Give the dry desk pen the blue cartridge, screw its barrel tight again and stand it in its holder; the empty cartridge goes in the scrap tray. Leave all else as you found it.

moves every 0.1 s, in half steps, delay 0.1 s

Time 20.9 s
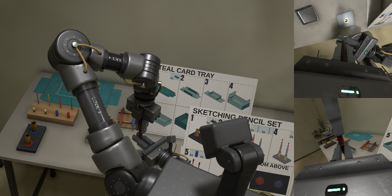C540 R509756501428500570570501572010e620771438 L514746497500600500581500441013e458654477

L500500500500500500515
L500500500500500500509
hold
hold
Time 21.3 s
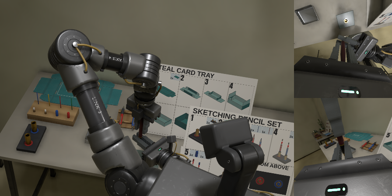C540 R509756501428500570570501572010e620771438 L514746497500600500581500441022e458654477

hold
hold
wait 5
L500500498500512500500
L500500498500536500500
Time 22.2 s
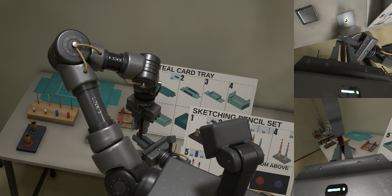C540 R509756501428500570570501572010e620771438 L514746497500600500578500437022e458654477

L500500498500558500500
L502500500500566500500
L502500500500568500500
L500498500500568500500
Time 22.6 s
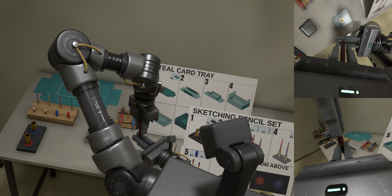C540 R509756501428500570570501572010e620771438 L514746497500600500548500412022e458654477

L500498500500568500500
L500500498500568500500
L500500498500568500500
L500500500500568500500
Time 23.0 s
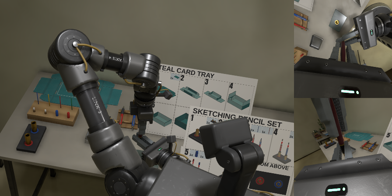C540 R509756501428500570570501572010e620771438 L514746497500600500497500400022e458654477

L500500500500568500500
L500500500500568500500
L500500500500568500500
L500498500500568500500
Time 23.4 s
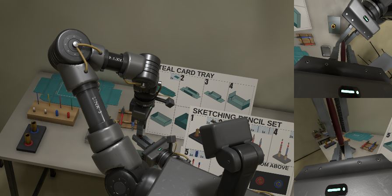C540 R509756501428500570570501572010e620771438 L514746497500600500453500412022e458654477

L500498500500568500500
L500500500500568500500
L500500500500568500500
L502500500500568500500
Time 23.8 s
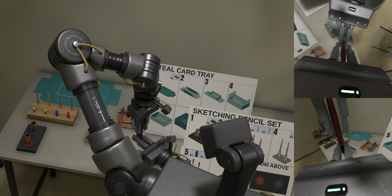C540 R509756501428500570570501572010e620771438 L514746497500600500418500442022e459653477

L502498498500568500500
L500500498500568500500
L500500498500568500500
L500500500500568500500
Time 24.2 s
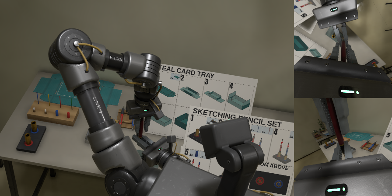C540 R509756501428500570570501572010e620771438 L514746497500600500401500485022e459653476

L500498500500568500500
L500498500500568500500
L500500500500568500500
L500500500500568500500
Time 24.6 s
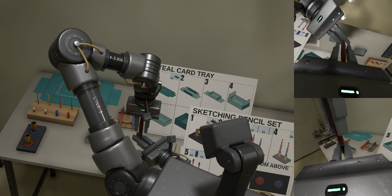C540 R509756501428500570570501572010e620771438 L514746497499600500403500525022e459653476

L500500500500568500500
L500500500500556500500
L500500500500532500500
hold
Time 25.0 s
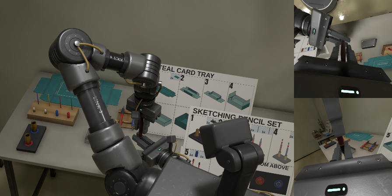C540 R509756501428500570570501572010e620771438 L514746497499600500419500559022e459653476

hold
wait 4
L500500498500500500497
L500500498500500500497
hold
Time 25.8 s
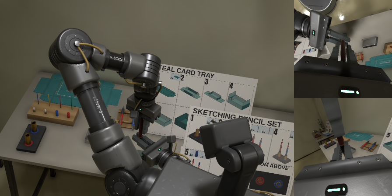C540 R509756501428500570570501572010e620771438 L514746497499600500419500559019e459653476

L500498500500500500497
hold
L500500500500500500497
hold
